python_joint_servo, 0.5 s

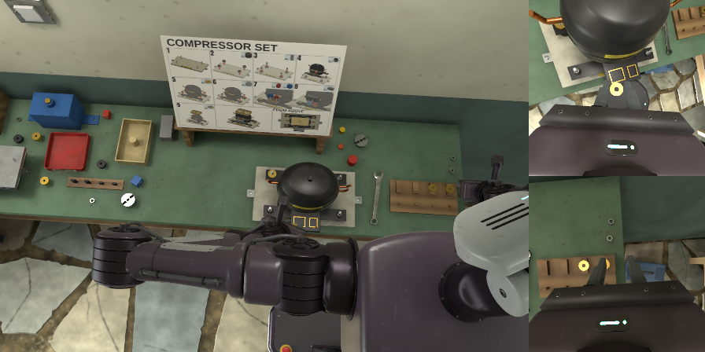R joints 67 64 -123 107 -10 -38 -71, 420 -286 75, 47 -2 -88, 0 -100 2, 38. L joints 27 84 -99 129 7 -25 -109, 261 211 118, 38 -33 -86, -37 -91 19, 24. Torso joints 940. Base. Camera -15 275 1339, 32 2 -95, 5 -100 0
right.servo_j([1.161, 1.115, -2.152, 1.873, -0.171, -0.667, -1.233])
right.gripper.move(0.038)
left.servo_j([0.464, 1.461, -1.721, 2.249, 0.116, -0.443, -1.902])
left.gripper.move(0.024)
torso.move(0.940)
base.move(0.000, 0.000, 0.000)

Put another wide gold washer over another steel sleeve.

right.servo_j([1.079, 0.992, -2.154, 1.808, -0.060, -0.725, -1.231])
right.gripper.move(0.034)
left.servo_j([0.436, 1.409, -1.706, 2.066, 0.307, -0.432, -2.028])
left.gripper.move(0.022)
